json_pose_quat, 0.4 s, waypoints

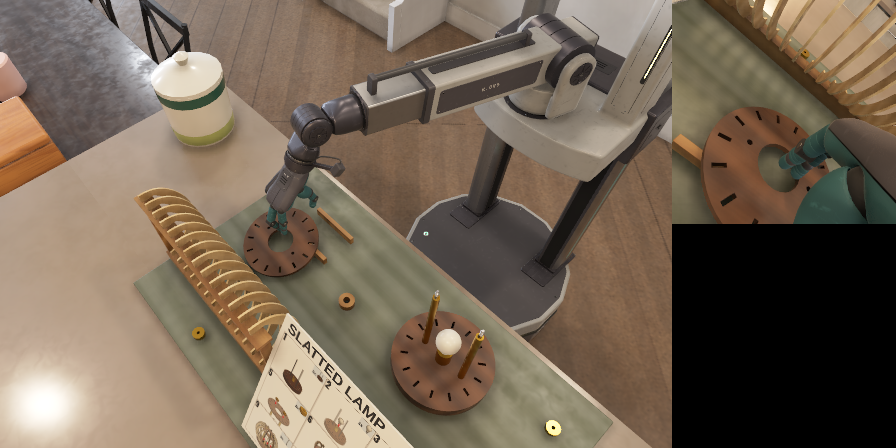R 694 -151 994, -16 0 -99, 99 -1 -16, 76, tips 15 2 122, 23 93 122, 7 93 123, -8 31 78, -18 32 70. Base. Camera 1025 435 1889, -35 -46 -81, -76 65 -5
{"arm": {"position": [0.694, -0.151, 0.994], "rotation": [0.057, -0.708, -0.702, 0.058], "gripper": 0.076, "thumb": [0.015, 0.002, 0.122], "index": [0.023, 0.093, 0.122], "middle": [0.007, 0.093, 0.123], "ring": [-0.008, 0.031, 0.078], "little": [-0.018, 0.032, 0.070]}, "base": [0.000, 0.000, 0.000]}

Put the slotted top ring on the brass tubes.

{"arm": {"position": [0.690, -0.150, 0.963], "rotation": [0.058, -0.708, -0.702, 0.054]}}
